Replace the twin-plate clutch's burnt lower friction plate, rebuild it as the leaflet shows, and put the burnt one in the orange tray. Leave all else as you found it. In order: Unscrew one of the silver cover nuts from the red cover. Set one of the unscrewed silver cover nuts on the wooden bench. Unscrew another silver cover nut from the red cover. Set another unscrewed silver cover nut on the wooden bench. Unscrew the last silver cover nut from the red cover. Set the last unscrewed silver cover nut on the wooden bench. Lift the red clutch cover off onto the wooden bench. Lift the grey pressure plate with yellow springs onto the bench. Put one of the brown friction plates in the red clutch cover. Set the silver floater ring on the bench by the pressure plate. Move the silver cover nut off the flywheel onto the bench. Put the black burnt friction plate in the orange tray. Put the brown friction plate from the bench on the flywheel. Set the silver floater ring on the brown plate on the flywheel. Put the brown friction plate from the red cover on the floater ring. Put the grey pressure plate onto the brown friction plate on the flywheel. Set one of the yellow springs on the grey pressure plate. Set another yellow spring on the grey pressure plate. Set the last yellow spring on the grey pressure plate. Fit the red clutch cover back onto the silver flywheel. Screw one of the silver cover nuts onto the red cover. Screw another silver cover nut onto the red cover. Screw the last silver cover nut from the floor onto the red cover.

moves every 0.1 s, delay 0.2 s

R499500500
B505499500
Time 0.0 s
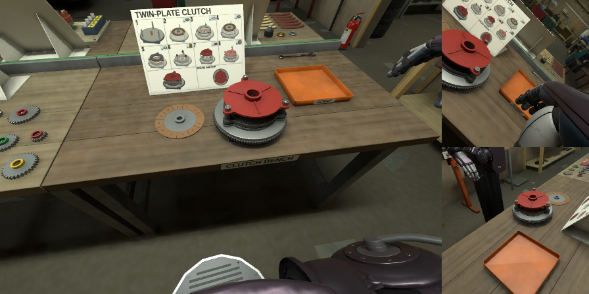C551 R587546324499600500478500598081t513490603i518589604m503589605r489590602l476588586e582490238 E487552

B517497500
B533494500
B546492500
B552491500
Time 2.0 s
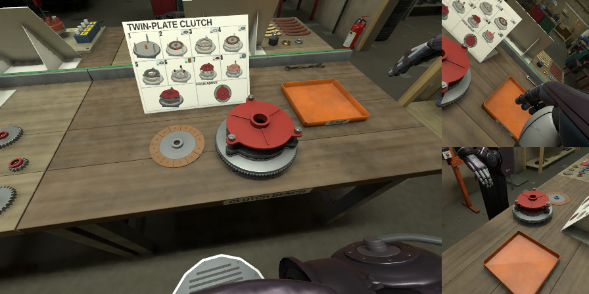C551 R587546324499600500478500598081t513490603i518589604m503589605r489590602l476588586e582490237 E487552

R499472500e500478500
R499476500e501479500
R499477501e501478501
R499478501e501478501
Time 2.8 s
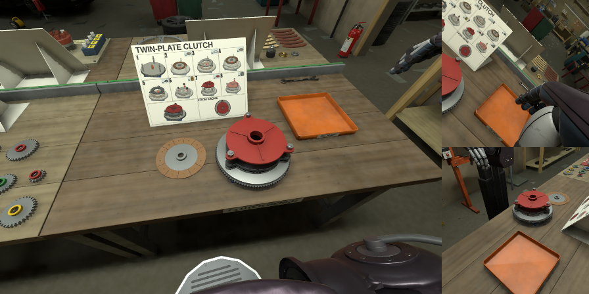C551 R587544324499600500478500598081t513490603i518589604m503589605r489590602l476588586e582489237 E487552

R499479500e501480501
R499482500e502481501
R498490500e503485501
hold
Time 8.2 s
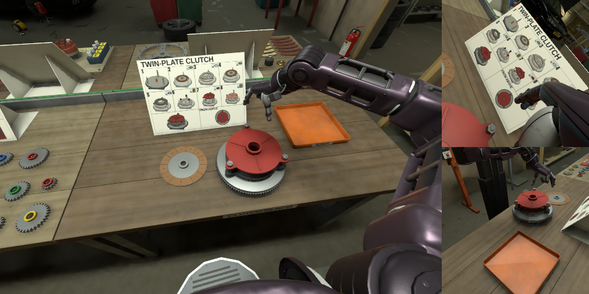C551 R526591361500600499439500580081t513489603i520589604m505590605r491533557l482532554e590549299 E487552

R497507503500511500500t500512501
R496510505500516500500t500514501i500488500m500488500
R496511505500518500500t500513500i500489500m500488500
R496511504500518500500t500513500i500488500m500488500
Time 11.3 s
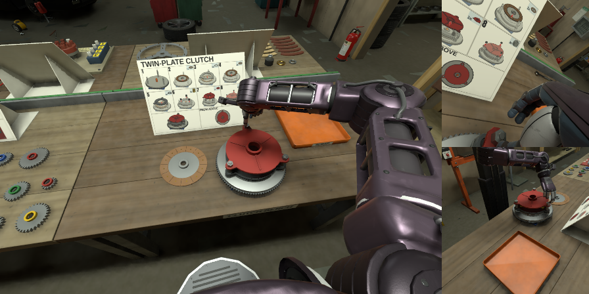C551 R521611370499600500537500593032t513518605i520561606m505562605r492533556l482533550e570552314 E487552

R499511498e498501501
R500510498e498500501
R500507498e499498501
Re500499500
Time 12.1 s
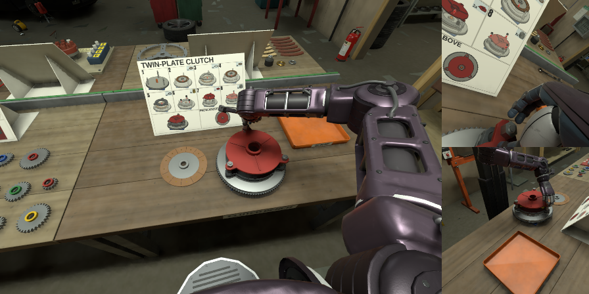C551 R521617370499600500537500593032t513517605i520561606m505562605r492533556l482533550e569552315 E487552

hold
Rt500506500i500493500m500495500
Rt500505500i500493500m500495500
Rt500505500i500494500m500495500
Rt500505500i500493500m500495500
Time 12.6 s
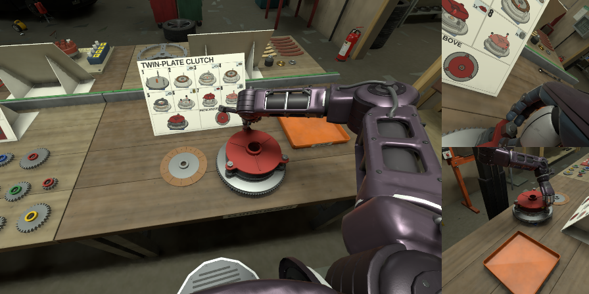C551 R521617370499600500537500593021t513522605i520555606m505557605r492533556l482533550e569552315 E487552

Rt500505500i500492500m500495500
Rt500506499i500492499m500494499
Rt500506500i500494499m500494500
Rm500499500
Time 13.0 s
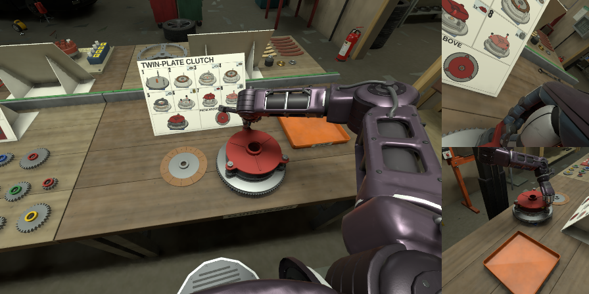C551 R521617370499600500537500593009t513528605i520547607m505551606r492533556l482533550e569552315 E487552

Rt501517493i497490496m500492495r500501499l500500499
Rt504534482i493480491m499482490r500500497l500500498
Rt506539476i492478489m499478488
Rt504532483i494483492m499483491r500500499
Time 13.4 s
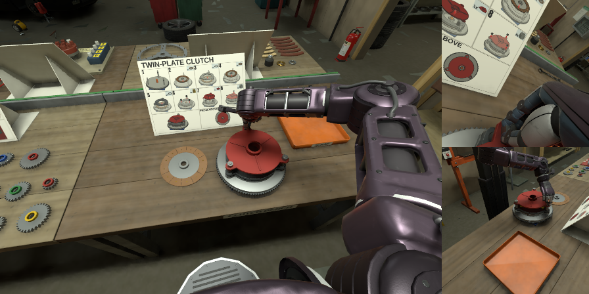C551 R521617370499600500537500593003t513531605i521543606m505550606r492534555l482533550e569552315 E487552

Rt502510497i498498499m500496498r500500501l500500501
Rt501495501i501508501m502504500r500500502
Rt501493501i501509501m502506500
Rt501487500i502517501m502510499
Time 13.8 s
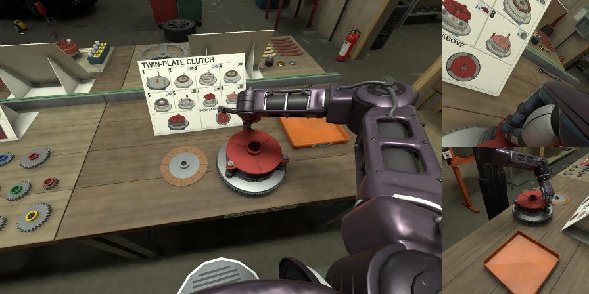C551 R521617369499600500536500593000t511534604i520539605m503549606r492533554l482533549e570553315 E487552

Rt501486500i500524501m501515499
Rt500491500i500524502m501514500
Rt500496500i500526502m502511500
Ri500527503m503509501
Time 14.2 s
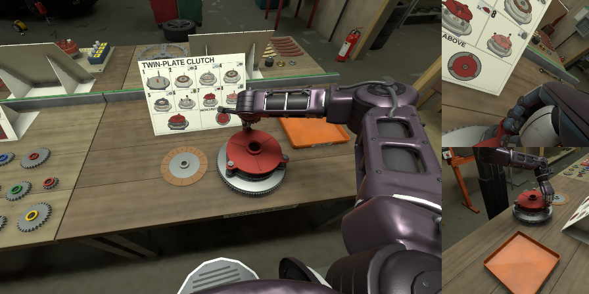C551 R521617369499600500536500593018t513521604i520544601m503558604r492533555l482533549e570553316 E487552

Ri499528504
Ri499528504m504508501
Ri498530503m504508501
Ri497532503m505507501
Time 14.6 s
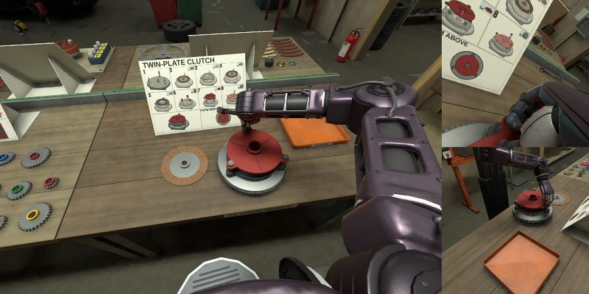C551 R520617369499600500536501593023t513519604i520548600m503561604r492533555l482533549e570553316 E487552

Ri497534503m505507502
Ri496535503m506506502
Ri495538502
Ri499498500m500503500
Ri500483497m499502499
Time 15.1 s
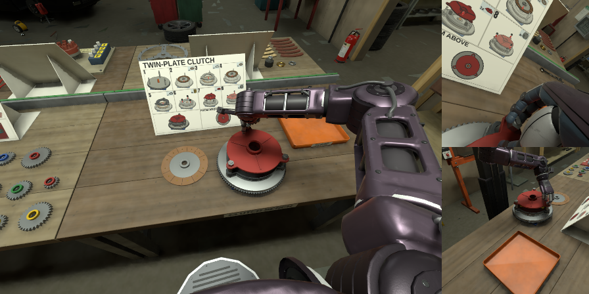C551 R520617369499600500536501593027t513519604i520553603m503564606r492533555l482533549e570553317 E487552

R499499499500500500500m498502499
R497499497m499503500
Ri500499500m499503500
Rm499503500
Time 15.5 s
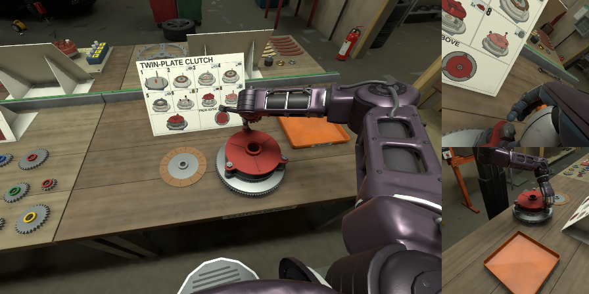C551 R521617370499600500537501593029t513519604i519553603m504568605r492533555l482533550e569552314 E487552

Rm500503500
hold
hold
Rm500501500
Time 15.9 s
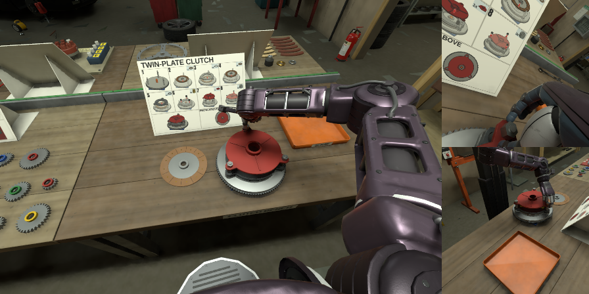C551 R521617370499600500537500593031t513519604i519552603m503572605r492533555l482533550e569552315 E487552

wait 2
Rt500501500i501506502m502488500
hold
Rm501488500
Rt500505499i500499500m500502499
Rt500501500i500501500m500497500
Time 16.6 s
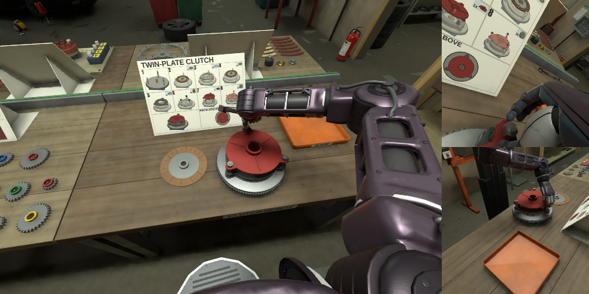C551 R521617370499600500537500593029t513519604i520557605m505564605r492533555l482533550e569552315 E487552

Rt500503500i500499500m500498500
Rt501506499i499497500m500494499r500501498l500500498
Rt500498500i500501500m500498500r500501500l500499500
Rr500500501
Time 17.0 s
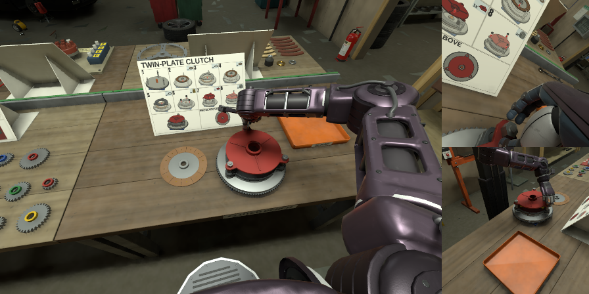C551 R521617370499600500537500593025t513522604i520558605m505560605r492533555l482533550e569552315 E487552

Rt500497501i500496501m500496501
Rt500498500i500496500
Rt500499500i500495500m500495500
Ri500494499m500494499
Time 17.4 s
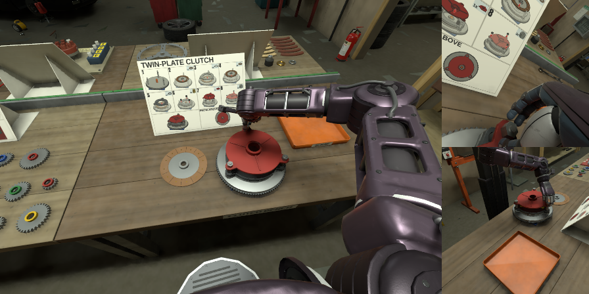C551 R521617370499600500537500593024t513521604i520557605m505557605r492534555l482532549e569552315 E487552

Ri500495500m500494499
Ri500497500m500495500
Ri500501500m500495500
Ri500502500m500495500
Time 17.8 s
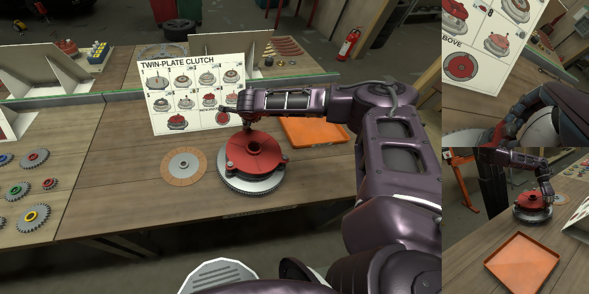C551 R521617370499600500537500593017t513520604i520550605m505550605r492533556l482532550e569552315 E487552

Rt500505500i499497499m500499499r500500499
Rt501509499i499493499m500498498r500500498l501501498
Rt501509498i499493498m500497498r500500497
Rl501501498
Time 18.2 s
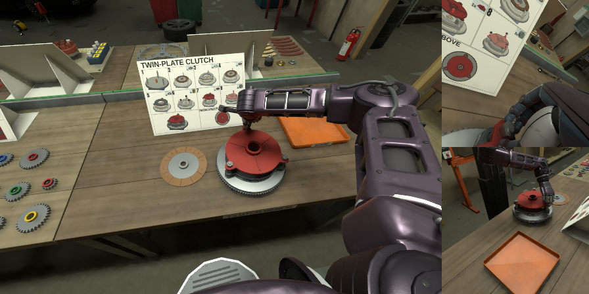C551 R521617370499600500537500593014t513522604i520550605m505547605r492534555l482532550e569552315 E487552

Rt500506499i499495499m500495499r500500498l500500498
Rm500495498r500500498l500500498
Rr500500498l500500498
Rt501505499i500494499m500494498r500500498l500500498
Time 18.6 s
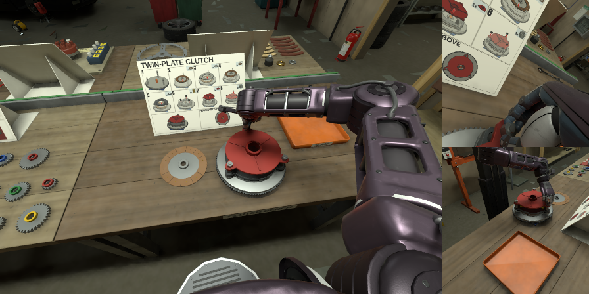C551 R521617370499600500537500593007t513527603i519547605m505547605r492534552l482533547e569552315 E487552

Ri500494498r500500498
Rt502506498m500494498r500500498l500501498
Ri499494498m500493497r500501498
R497498498t502506498e499496501
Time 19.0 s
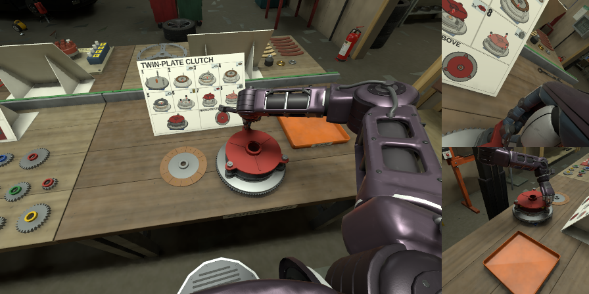C551 R521617370499600500537500593005t512528604i520545606m505546606r492534550l482533545e569552315 E487552

R497497498i498494498l500501499e499493501
R497496498r500501499e499492501
Re499493501
hold
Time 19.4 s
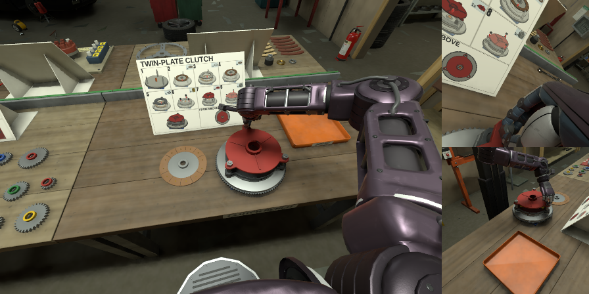C551 R521616370499600500537500593005t512528603i521545606m506546606r492535548l482535543e568549315 E487552

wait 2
R497498498t501503499i499497499m499497498
R497500498t500499500i500499500m500499500
Rt500498500i500502500m500502500
Rt500496500i500503500m501504500
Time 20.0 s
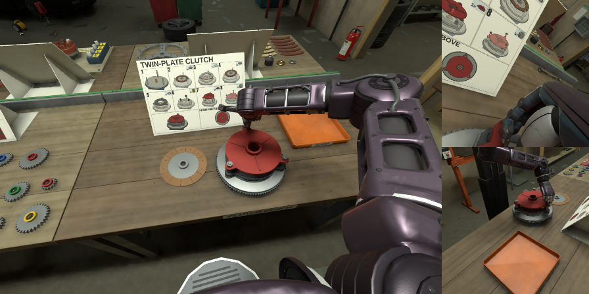C551 R521617370499600500537500593006t512528603i520546606m506546606r492535547l482535543e568549315 E487552

Rt501498500
Rt501502500i500503499m500502499
R500500499t500504500
Rt500503500i500504500m500503500r500500501l500499501
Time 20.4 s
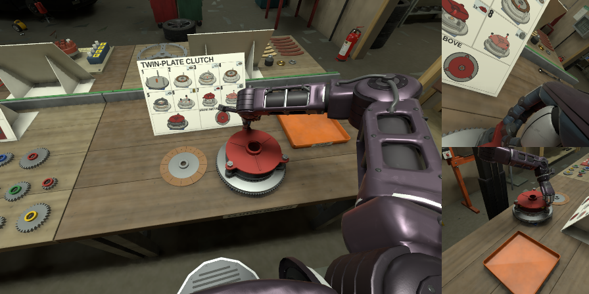C551 R521617370499600500537500593013t512524603i521549606m506551606r492535547l482535542e568549315 E487552

Rt500503500m500502500
R501500500
hold
R501500500t500504499
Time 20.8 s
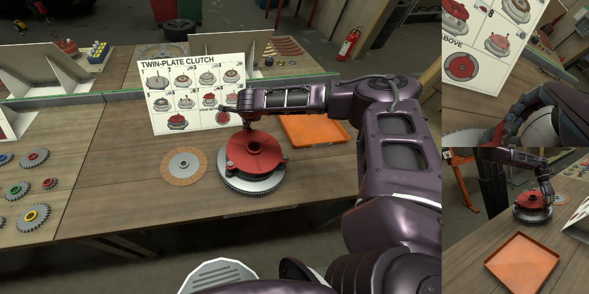C551 R521617370499600500537500593014t512526604i521553606m506553606r492535548l482534543e568550315 E487552

Rt500503499m500501500r500499501l500500501
Rt501501500r500499502l501500502
Rt501500500r500499503l501499503
Rt502502500i499497499m499497499r500499506l501499505
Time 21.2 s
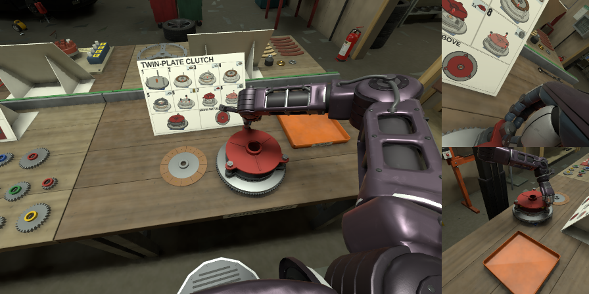C551 R522617370499600500537500593014t511527604i521553606m506554606r492534549l482534544e568550315 E487552

Rt502507498i499495498m499495498r500500503l500499503
Rt502508498i499495498m499495498r499501499l500501499
Rt502506498i499497499r500500498l500500498
Rm500499500r500500498l500500498
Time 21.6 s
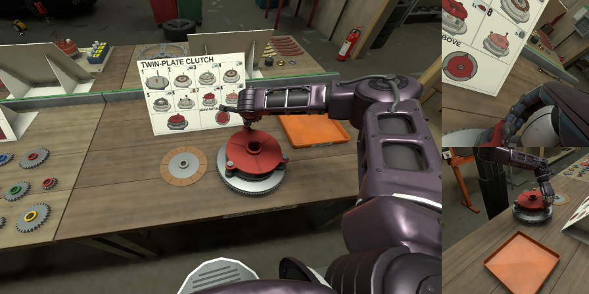C551 R522617370499600500537500593010t512528604i520550605m505550604r492534553l482533548e568550315 E487552

Rr500500498l500500498
Rr500500498
Rr500500498l500501498
Rr500501498
R499498499m500499499
R499497499t501506498l500501499
R499496499i500496499r500501499
R499495499t501506499
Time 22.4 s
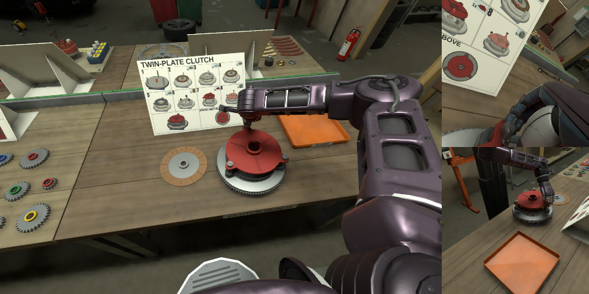C551 R522617370499600500537500593010t512528603i519551605m505549604r492535548l482534544e568549315 E487552

R500495499r500501499
Ri499497499
R499497499t502507498i499496499m500498500
hold
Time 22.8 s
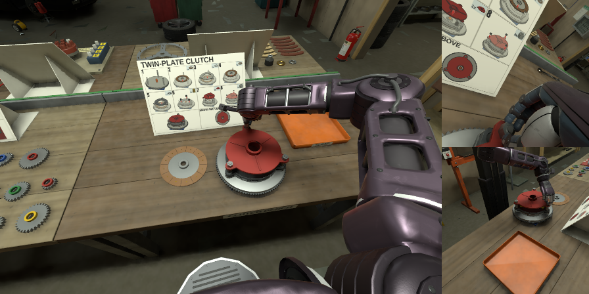C551 R522616370499600500537500593009t511528604i520550605m505549604r492536547l482535543e569549315 E487552

hold
Rt501503499i500497499
R499501499t501500500i500501500m500503501r500499501l500500501
Rt501494501i500505500m500507501r500497503l501498503
Rt501490501i500508500m500510501r500498507l501498505
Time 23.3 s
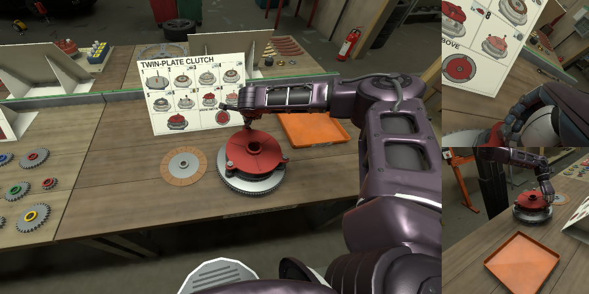C551 R522615370499600500537500593006t512531603i520550605m505548604r492536548l482535543e569549315 E487552

Rt501489502i500508501l500499503
Rt501489502l500500502
Ri500502500r500500502l500500503
R499500499t500499500
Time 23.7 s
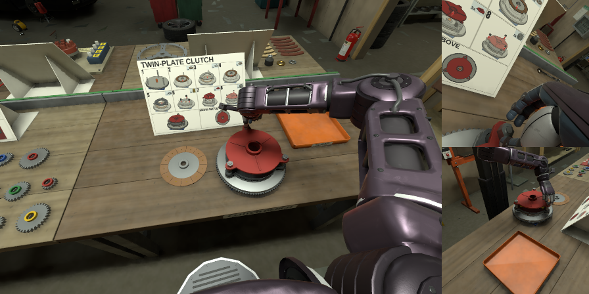C551 R522616370499600500537500593024t513522604i520558605m505558605r492534554l482533547e569549315 E487552

hold
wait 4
R498498498t500501500
hold
hold
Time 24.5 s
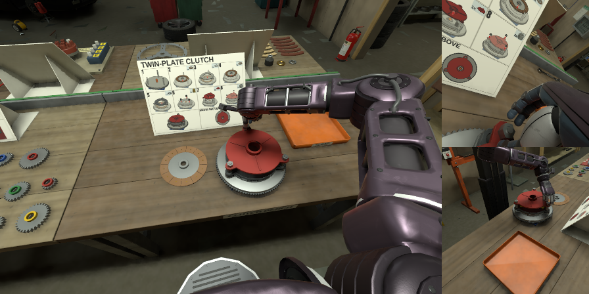C551 R521616370499600500537500593027t513519605i520559605m505558605r492534555l483533550e569549315 E487552

hold
R499503499
R499505499
R499504499
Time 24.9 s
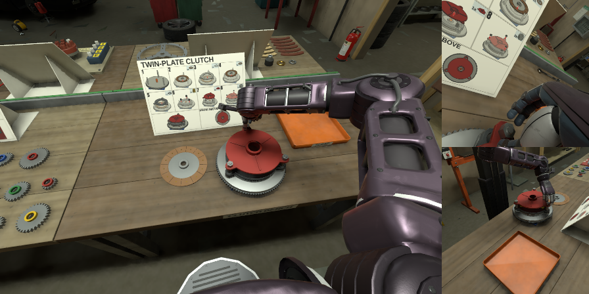C551 R521616370499600500537500593026t513520605i520559605m505558605r492534555l483533550e569549315 E487552

hold
hold
Rt500506500i500496500m500496500
hold
Ri500496500m500496500
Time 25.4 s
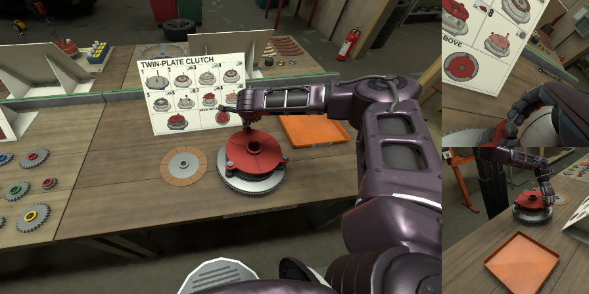C551 R521617370499600500537500593026t513520605i520559605m505558605r492534555l483533550e568550315 E487552

R500501500t500505499i500496500m500496500
Rt500503499i499500500m500499500
Rt500507498i500498499m500498499r500500499l500500499
Rt500510497i500497499m500497498r500500497l500500498
Rm500497499
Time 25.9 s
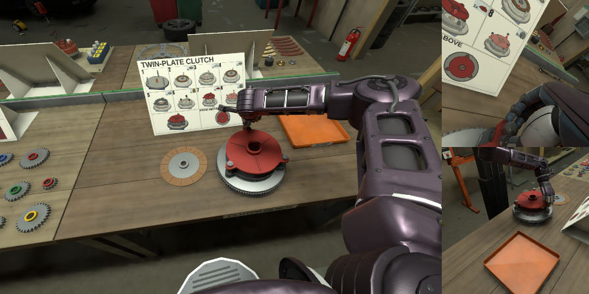C551 R521617370499600500537500593016t513525604i519554605m505553605r492534555l483533550e568550315 E487552

Rl500500498
R500500500r500500498l500500498
Rr500500498
Rr500500498l500500498
Rr500500498
R500500500500498500500r500500498l500500498
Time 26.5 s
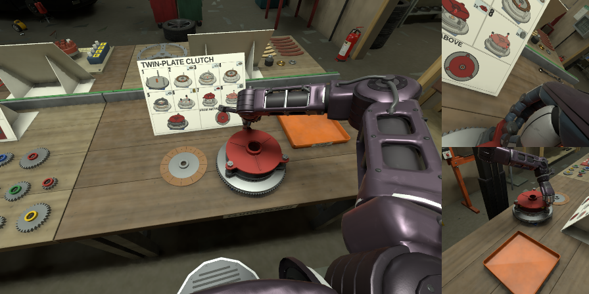C551 R521617370499600500537500593013t513527604i520552605m505552605r492533551l482533546e568550315 E487552

R500500500500486500500r500501498
R500500500500472500500l500501498
R500500500500465500500t500508498
R500500501501463500500r499501499
R499500501501463500500l500501499
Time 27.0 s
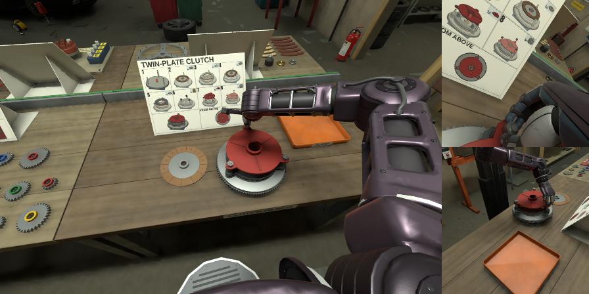C551 R521617370499600499519501598013t513527604i520552605m505552604r492534548l482534544e572550313 E487552

R499500500500462500500
R499500500500462500500
R499500501500465501500r500501499
R499500501501478501500e497489501
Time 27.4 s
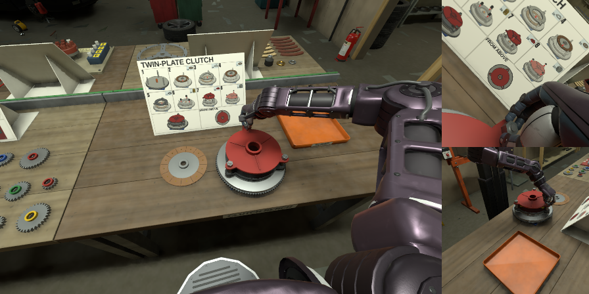C551 R521617370500600499461501592012t514527604i520553605m505551604r491535548l481535543e579548309 E487552

R498500501501491500500e497492502
R498500500500498500500e498496501
Rt498508498
Rm500500499
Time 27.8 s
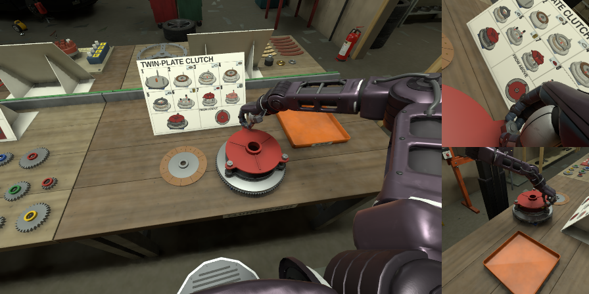C551 R521617370500600499438500578012t514527604i520552605m505551604r492536547l482535543e579546309 E487552

hold
R498500500500493500500m500499500
R498500500500480499500t498507498m500499500
R498500501500471500500
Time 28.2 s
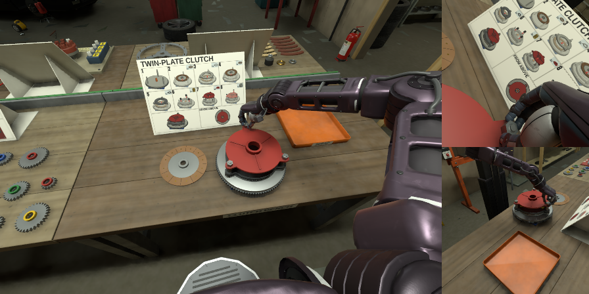C551 R521616370499600499437500578012t514527604i520552605m505552604r492536547l482535543e579545309 E487552

R498500501500465500500
R498500500500463501500
R498499499500462501500t499508498i499496499
R497499499500463501500m500499500
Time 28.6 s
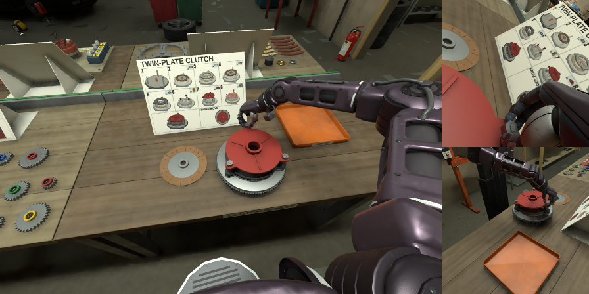C551 R521616370501600499414501552012t513527604i520552605m505551604r492536547l481535543e578550310 E487552

R497499499500463500500
R497499499500468500500t500508498
R497499498500481500500
hold
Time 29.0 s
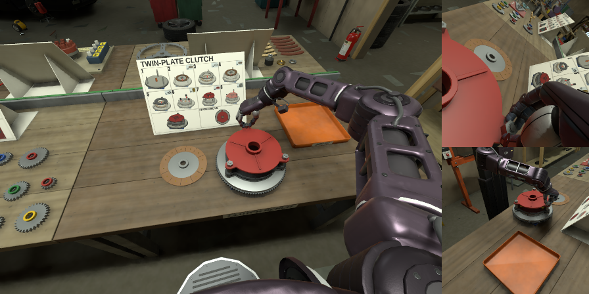C551 R521616370500600499400500496012t513527604i520552605m505551604r492536547l482535543e567558315 E487552

R498499498
hold
hold
hold
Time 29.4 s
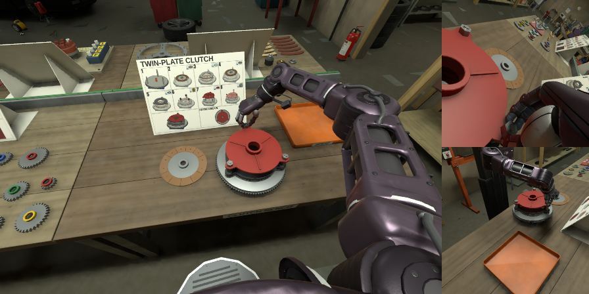C551 R521616370500600499401500486012t512527604i520552605m505551604r492536547l482535543e566558316 E487552

R498498498
R498497498
hold
R498497499
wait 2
R498499498t501507498
R498500498t500503499i500499500
R498500499t500499500i500501500m500501500
R498500499t500497500i500503500m500503500
Rt500496500i500505500m500506500
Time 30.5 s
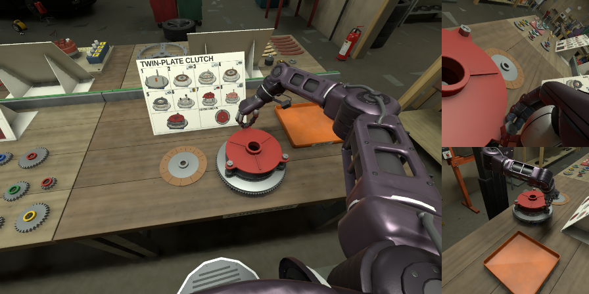C551 R521616370500600499401500486013t513527605i520552605m505551604r492536547l482535543e566558315 E487552

Rt500493499i500506500m500507500r500499503l500499503
Rt500494500m500506501
Rt500496500i500503500r500499506l501498505
R500499499500511500500t500499500r500499504l500500503e511495495
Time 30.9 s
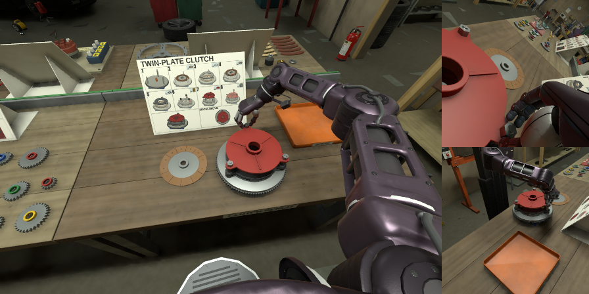C551 R521616370500600499401500485023t512522604i520557605m505556604r492536547l482535543e566558316 E487552

R500499499500530500500r500500503l500500502e527490488
R500499498500544500500r500500502l500500501e535485482
R500499498500547500500r500499502l501499502
R498498499501545500500r500499502
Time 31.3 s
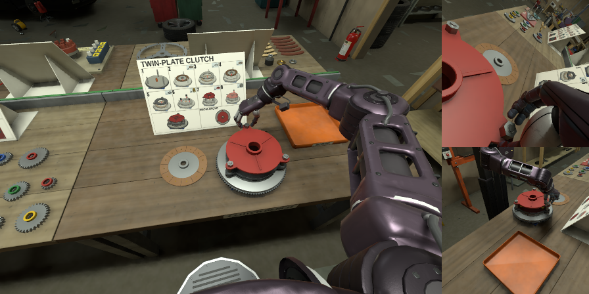C551 R521616370501600499401501512029t512518604i520560605m505560605r492534553l482534548e574555311 E487552

R497499499501540500500
R497499498500536501500
R499499497500535501500e503493498
R499499498500539500500e502506499
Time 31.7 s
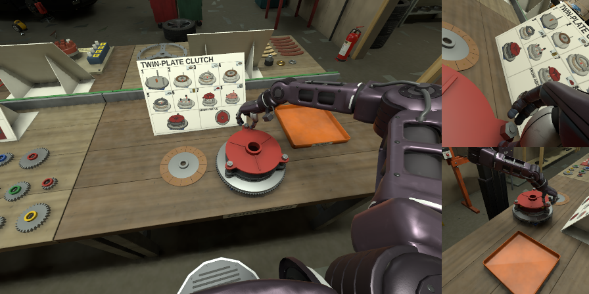C551 R521617370501600499422501562029t512518604i520560605m505560605r492534555l482533550e578549309 E487552

R500499500501542500500e497510503
R499499501501546500500e489506508
R498499501501549500500e481503513
R498500500500551500500e473503516
